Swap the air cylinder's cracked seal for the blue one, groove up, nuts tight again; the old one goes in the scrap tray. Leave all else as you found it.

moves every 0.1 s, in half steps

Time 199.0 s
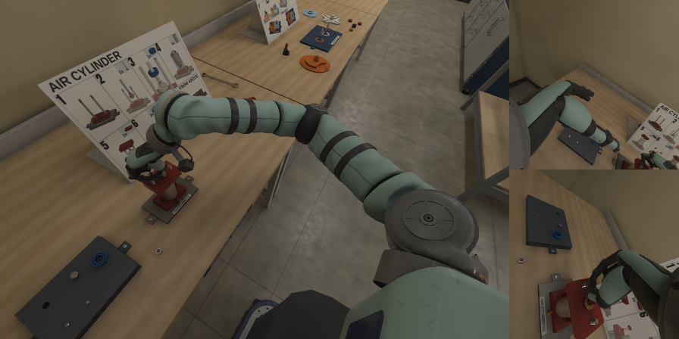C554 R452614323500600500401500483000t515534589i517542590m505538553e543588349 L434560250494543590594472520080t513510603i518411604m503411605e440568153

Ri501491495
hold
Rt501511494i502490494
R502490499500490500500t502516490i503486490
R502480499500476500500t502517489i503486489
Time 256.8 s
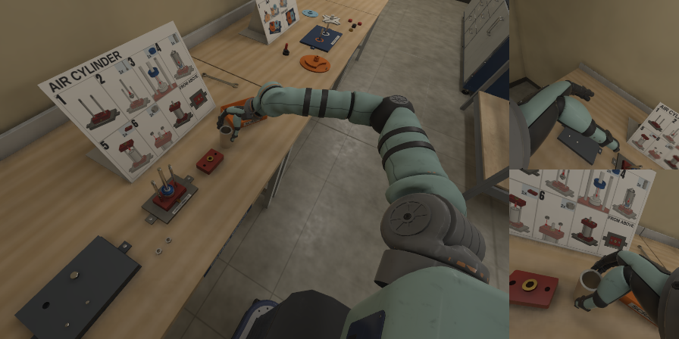C554 R491633383467591473436500577053t513506605i518571606m503572605e590581354 L434560250493543590594472520080t513510603i518411604m503411605e440568153

Rt500502500i500496500m500495500
Rt500502500i500496500m500495500
Rt500502500i500495500m500495500
Rt500502500i500495500m500495500
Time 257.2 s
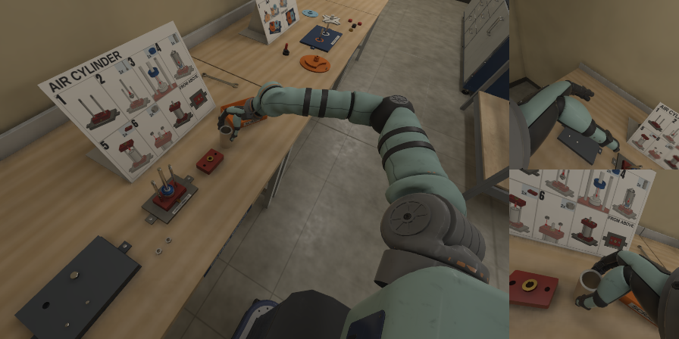C554 R491633383467591473436500577045t513508605i518566606m504566605e590581354 L434560250493543590594472520080t513510603i518411604m503411605e440568153

Rt500503500i500495500m500495500
Ri500494500m500495500
Rt500504500i500494500m500495500
Ri500494500m500495500
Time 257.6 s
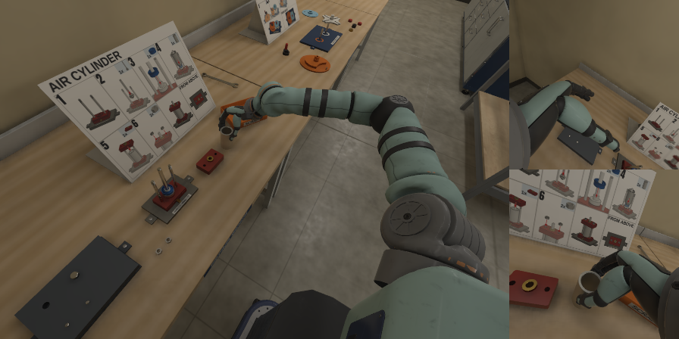C554 R491633383467591473436500577038t513510605i518560606m504560606e590581354 L434560250493543590594472520080t513510603i518411604m503411605e440568153

Rt500500499i500499500m500494500
Rt500505499i500495499m500498499
Rt501516498i500490497m500497498
Rt502526495i499485495m500495497
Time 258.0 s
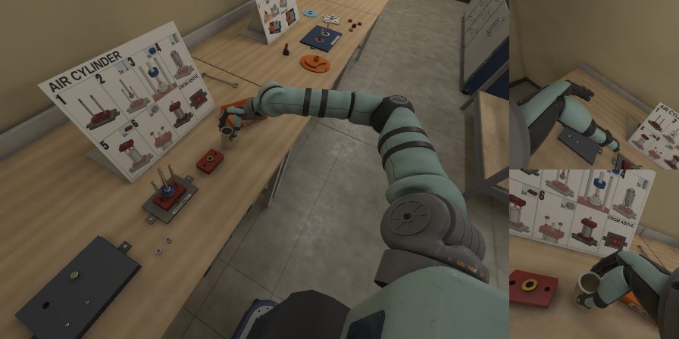C554 R491633383467591473436500577035t512511604i518558605m503559605e590581354 L434560250493543590594472520080t513510603i518411604m503411605e440568153

Rt502527494i499484495m500493497
Rt502527494i499483495m500492498
hold
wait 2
R501494497
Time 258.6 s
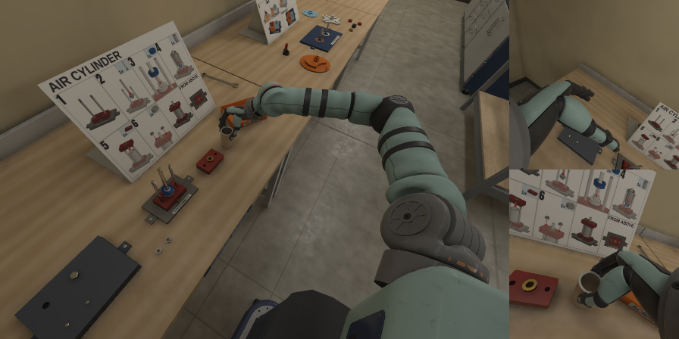C554 R491633383467591473436500577034t512512605i517558606m503558605e590581354 L434560250493543590594472520080t513510603i518411604m503411605e440568153

R501478497
R501456497
R501430497
R502410495
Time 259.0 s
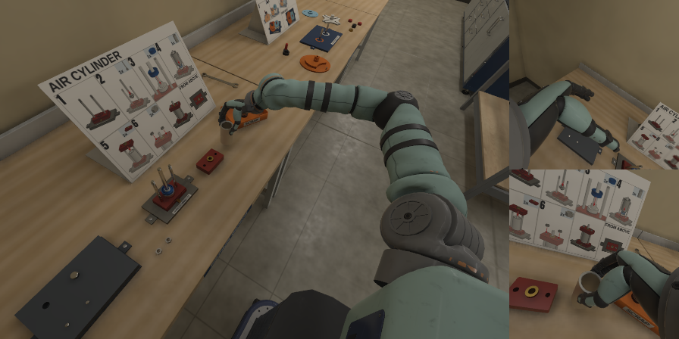C554 R490624383467591473436500577034t512512605i517558606m503558605e591577354 L434560250493543590594472520080t513510603i518411604m503411605e440568153

R495400485
R485402472
R473414455
R462430438
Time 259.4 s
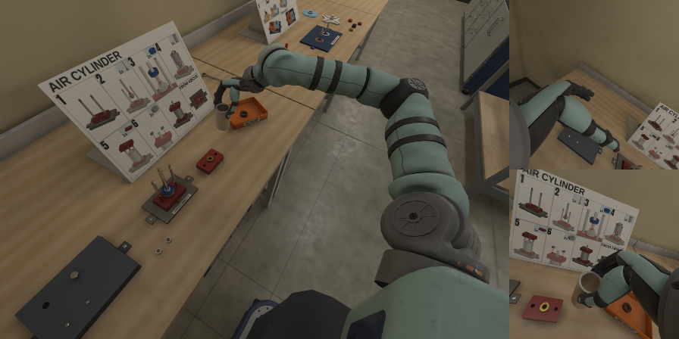C554 R488607379467591474436500577034t512512605i517558606m503558605e589570354 L435560250493543590594472520080t513510603i518411604m503411605e440568153

R456448425
R453462418
R449470415
R448476413
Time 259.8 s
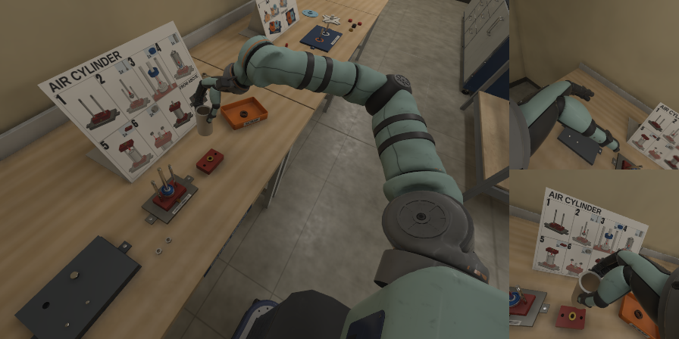C554 R478597363467591474436500577034t512512605i517558606m503558605e579570355 L434560250493543590594472520080t513510603i518411604m503411605e440568153

R448478413
R450478417
R458482425
R464488433
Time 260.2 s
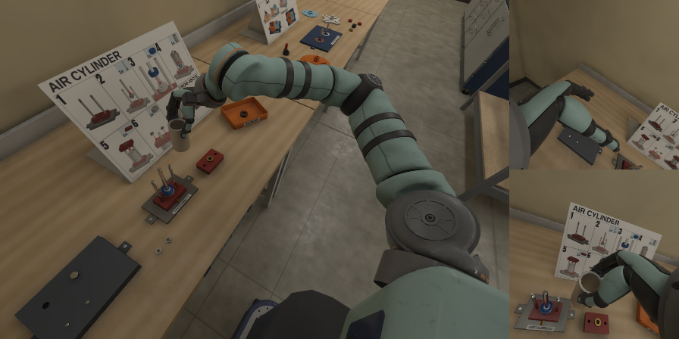C554 R465592343467591474436500577034t512512605i517558606m503558605e565571355 L434560250493543590594472520080t513510603i518411604m503411605e440568153

R467494440
R469498446
R473500453
R478500461
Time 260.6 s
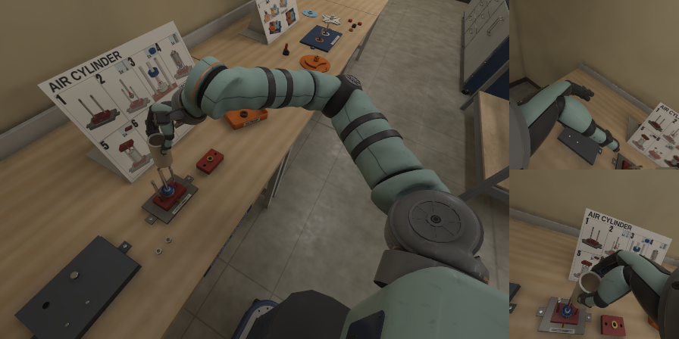C554 R457593331467591474436500577034t512512605i517558606m503558605e554572354 L434560250493543590594472520080t513510603i518411604m503411605e440568153

R489498476
R499496492
hold
hold
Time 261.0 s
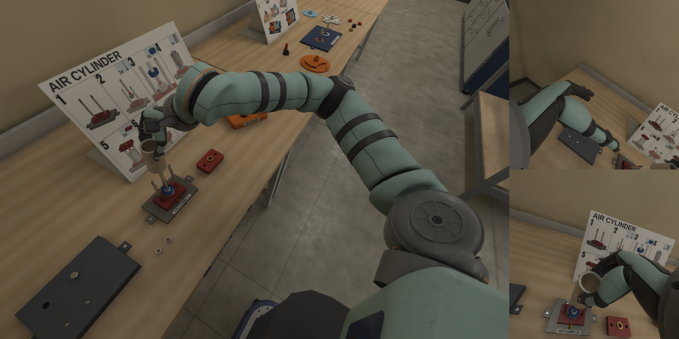C554 R456593328467591474436500577034t512512605i517558606m503558605e551572353 L434560250494543590594472520080t513510603i518411604m503411605e440568153

hold
hold
hold
R503498501
hold
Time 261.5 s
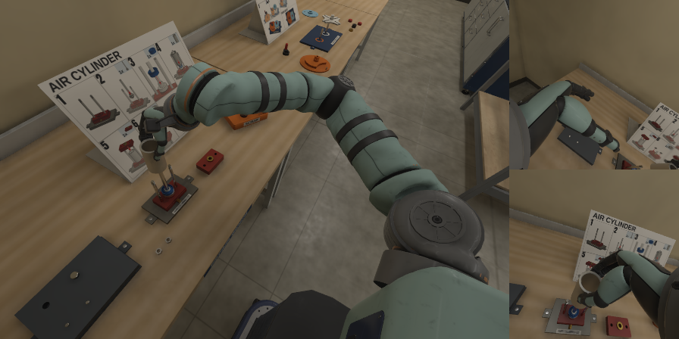C554 R456593329467591473436500577034t512512605i517558606m503558605e551572353 L434560250494543590594472520080t513510603i518411604m503411605e440568153

hold
hold
R500504500503500497500
R498514501505500496500
R498530501503500497500
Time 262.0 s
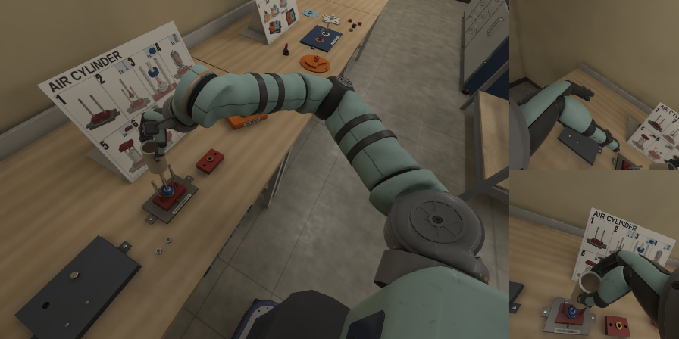C554 R455594329469592475436500577034t512512605i517558606m503558605e550573353 L434560250493543590594472520080t513510603i518411604m503411605e440568153

R500544500
R502556499
R504560498
R504560498
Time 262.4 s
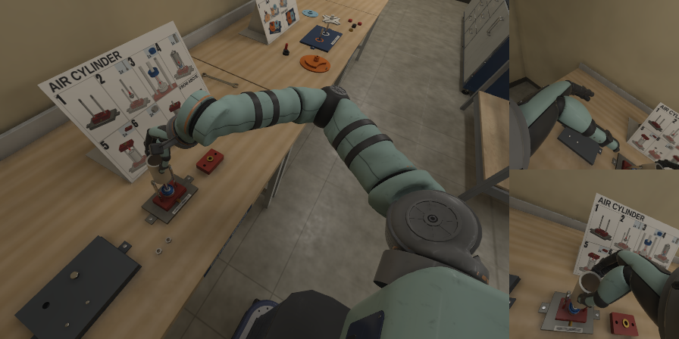C554 R455607329470592475436500577034t512512605i517558606m503558605e551579353 L434560250494543590594472520080t513510603i518411604m503411605e440568153

R502554499
R502542499
R504530498
R504514498
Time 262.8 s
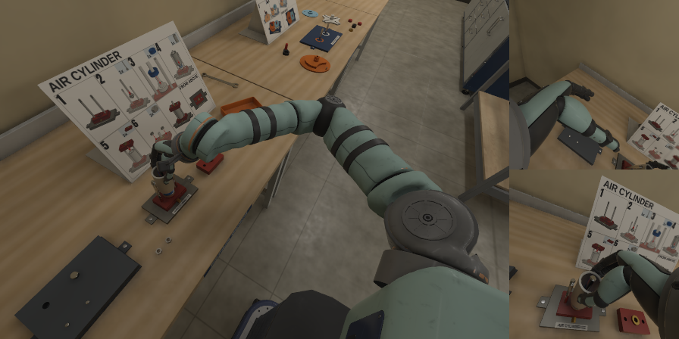C554 R455617329470592475436500577034t512512605i517558606m503558605e552585352 L434560250494543590594472520080t513510603i518411604m503411605e440568153

hold
hold
hold
R500498500
R500502500
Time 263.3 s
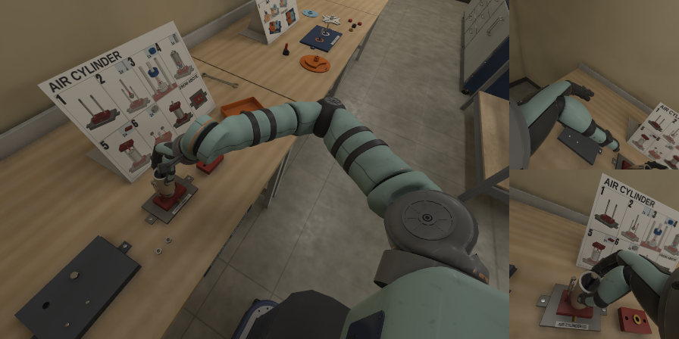C554 R455618329470592475436500577034t512512605i517558606m503558605e552585352 L434560250493543590594472520080t513510603i518411604m503411605e440568153

R502506499502500499500
R502508499
R502508499
R502508499501500502500
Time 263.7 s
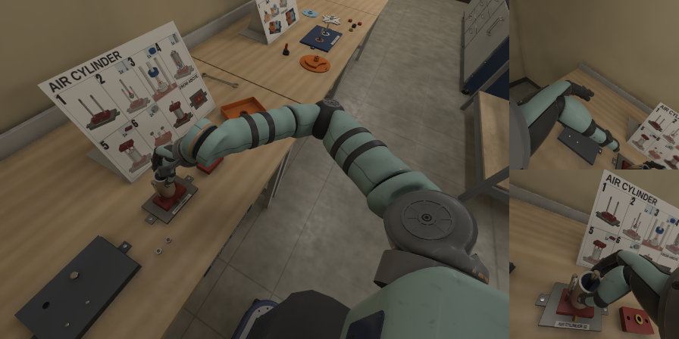C554 R455620329470592476436500577034t512512605i517558606m503558605e552587352 L434560250494543590594472520080t513510603i518411604m503411605e440568153

R502508499
R502508499
R502506499
R502506499
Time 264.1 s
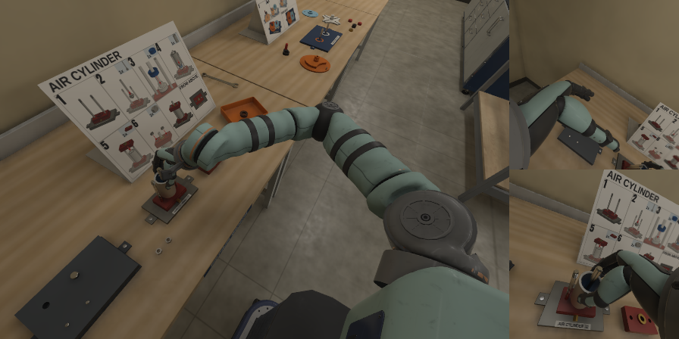C554 R455623329470592476436499577034t512512605i517558606m503558605e552588352 L434560250494543590594472520080t513510603i518411604m503411605e440568153

R502508499t504526494i500482494m501492497
R504508498
R504506498
R502502499
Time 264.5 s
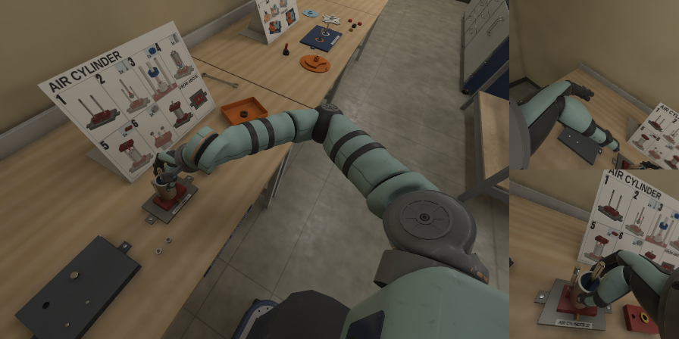C554 R455625329470592476436499577034t513512605i519558606m504558605e552590352 L434560250494543590594472520080t513510603i518411604m503411605e440568153

hold
hold
Rt502524495i498484495m500493498
Rt501511498i499493498m500497499
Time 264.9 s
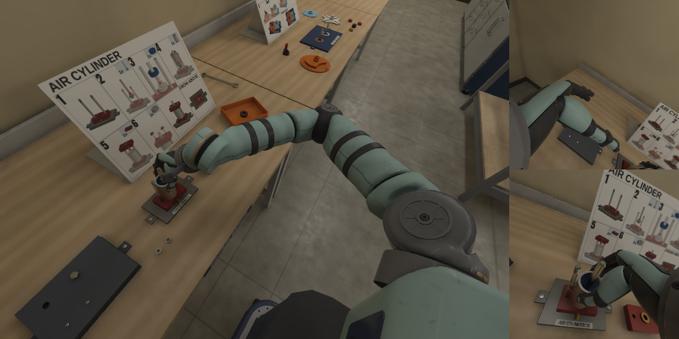C554 R455626329470592476436499577034t513512605i518558606m503558605e552590352 L434560250494543590594472520080t513510603i518411604m503411605e440568153

Rt500499500i501500500m500501500
Rt500499500i501501500
Rt500499500i500502500m500502500
Rt500499500i500502500m500502500
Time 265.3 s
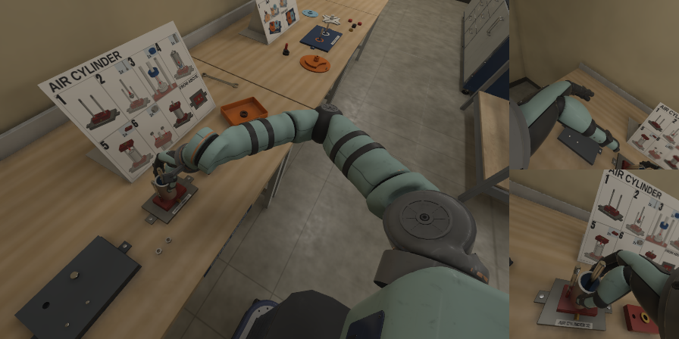C554 R455626329470592476436499577038t513509605i519560606m503559605e552590352 L434560250494543590594472520080t513510603i518411604m503411605e440568153

Rt500497500i500504500m500504500
Rt500493500i500512500m500511500
Rt500490500i499515500m500515500
Rt500494500
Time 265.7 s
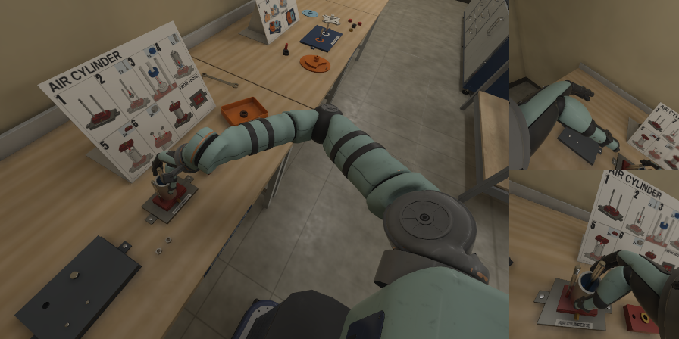C554 R455626329470592476436499577059t513502605i518573606m503572605e552590352 L434560250494543590594472520080t513510603i518411604m503411605e440568153

Rt500498500m500507500
Rt500501500
hold
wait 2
R503478501
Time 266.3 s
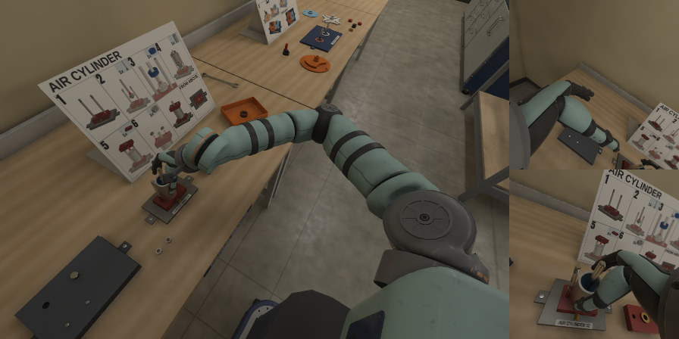C554 R455626329470592476436499577062t513502605i518576606m503576605e552590352 L434560250494543590594472520080t513510603i518411604m503411605e440568153

R504454505t500498500i500502500m500502500
R518444525t500496500i500504500m500504500
R534448553t500497500
R547472571504494498500
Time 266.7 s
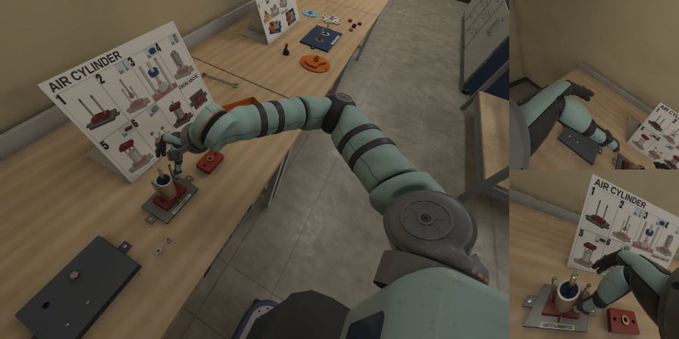C554 R460615337470592476436499577069t513498605i518580606m503580605e557583354 L434560250494543590594472520080t513510603i518411604m503411605e440568153

R554496577508488499500
R554520568511482500500
R552542558515476500500
R550554552517472499500e557498501
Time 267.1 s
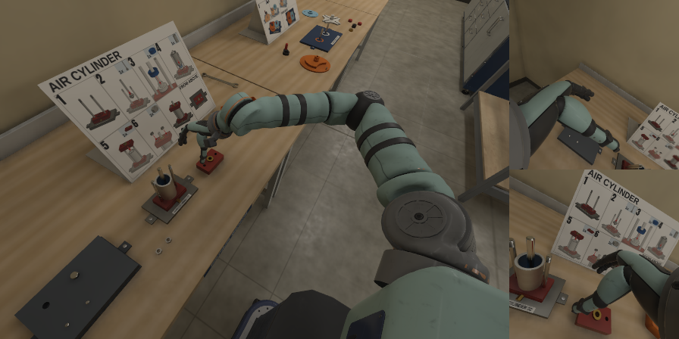C554 R471622352474595481425492565070t513498605i518580606m503580605e573581356 L434560250494543590594472520080t513510603i518411604m503411605e440568153

R550556548517472499500
R542546540515478500500
R533532529513484499500
R520518515506490499500
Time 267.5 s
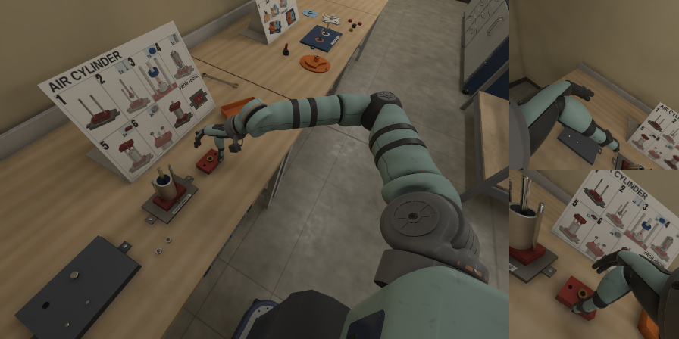C554 R480631360477597487415487552070t513498605i518580606m503580605e583581355 L434560250494543590594472520080t513510603i518411604m503411605e440568153

hold
R502500499
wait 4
R501496497
hold
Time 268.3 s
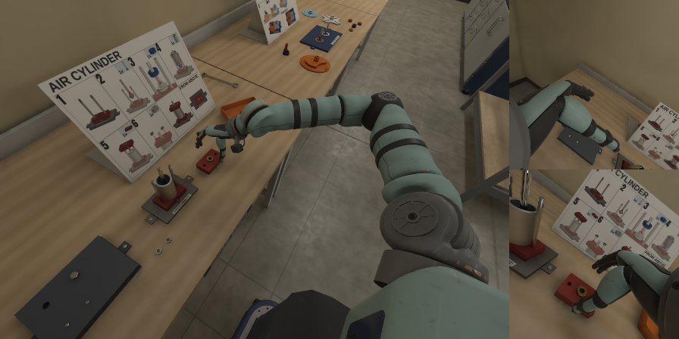C554 R480632361477597487415487551070t513498605i518580606m503580605e583581355 L434560250494543590594472520080t513510603i518411604m503411605e440568153

R501496497
R501496497
hold
R501502497t500502500i500499500m500498500
R500520500502502499500t500504501
R501534502t500499500i500501500m500499500
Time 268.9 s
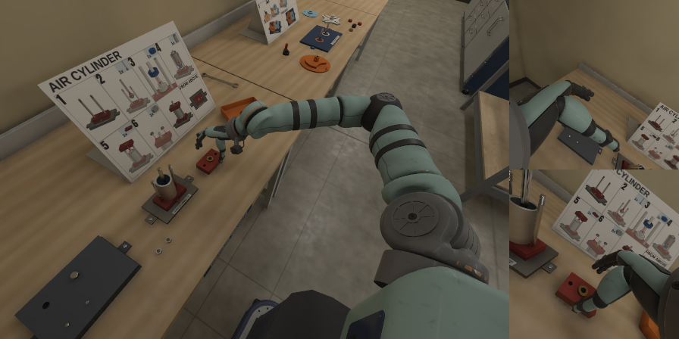C554 R480634361478597488415487552067t513500605i518579606m503579605e583582355 L434560250493543590594472520080t513510603i518411604m503411605e440568153

R500534500500502500500t500502500i500499500m500499500
R502530499t500509500i500494500m500497500
R502526499t500517500i499489501m500494500
R501520497t500498500i500501500m500501500
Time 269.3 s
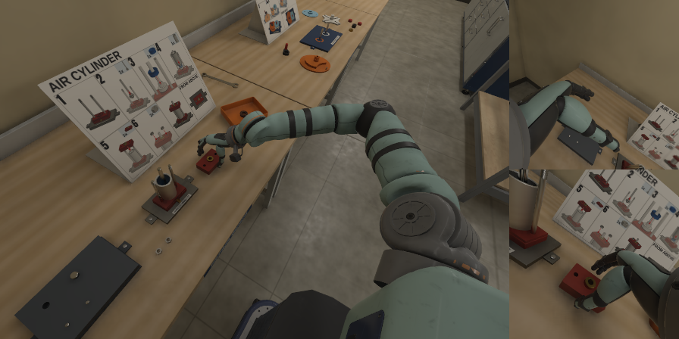C554 R480642361478597488416487552055t513508605i518574606m503576605e582587354 L434560250494543590594472520080t513510603i518411604m503411605e440568153

R503510497t500492499
Rt500489499i500506499
Rt500495499
Rt500503500i500498500m500496500
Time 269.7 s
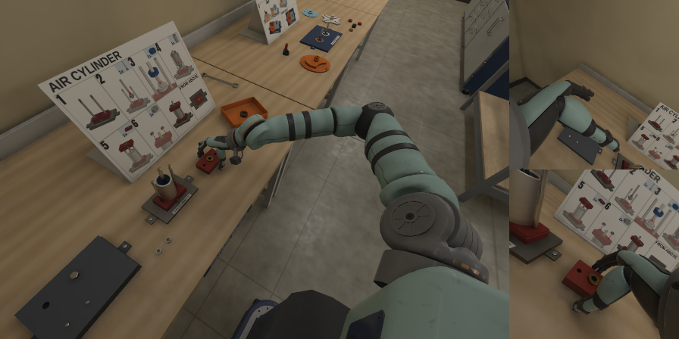C554 R480643361477597488416487552066t513500604i518578606m503579605e582588354 L434560250493543590594472520080t513510603i518411604m503411605e440568153

Rt500505500i500496500m500495500
Rt500505500m500495500
Rt500505500i500497500m500495500
Rt500505500i500496500m500495500
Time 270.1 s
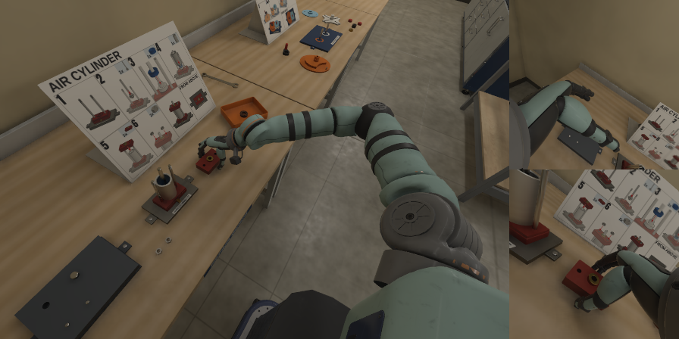C554 R480643361478597488416487552057t513505604i518575606m503574605e582588354 L434560250494543590594472520080t513510603i518411604m503411605e440568153

Rt500505500m500495500
Rt500504500i500496500m500500499
Rt500504500i500496500m500501500
Rt500499500i500496500
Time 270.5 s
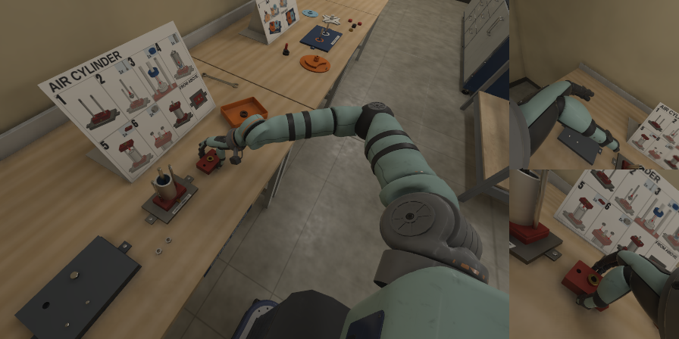C554 R480643361478597488416487552049t513510605i518570606m503571605e582588354 L434560250494543590594472520080t513510603i518411604m503411605e440568153

Rt500505500i500498500m500498500
Rt501513498i500493499m500494499
Rt501522496i500488498m500492498
Rt501522496i500487498m500493499
Rt501522496i500485498m500491499
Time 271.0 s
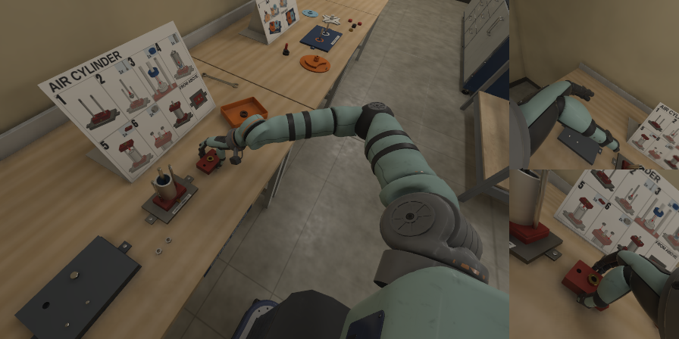C554 R480643361478597488416487552045t513512604i518569605m503569605e582588354 L434560250494543590594472520080t513510603i518411604m503411605e440568153

R500490500
R500474500
R501452497t502523495
R503426497
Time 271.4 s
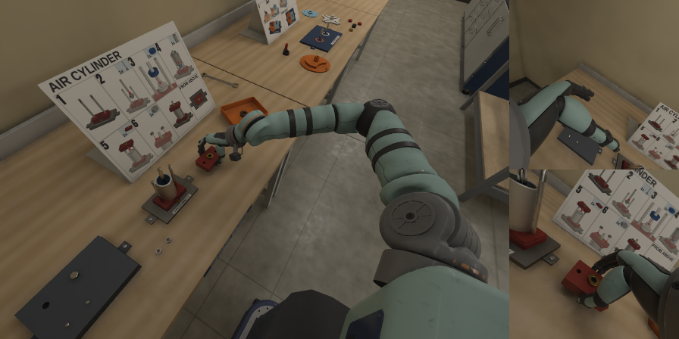C554 R480639361477597488416487552045t513511604i518569605m503569605e583585355 L434560250494543590594472520080t513510603i518411604m503411605e440568153

R500408496
R496400491
R490402483
R477414464
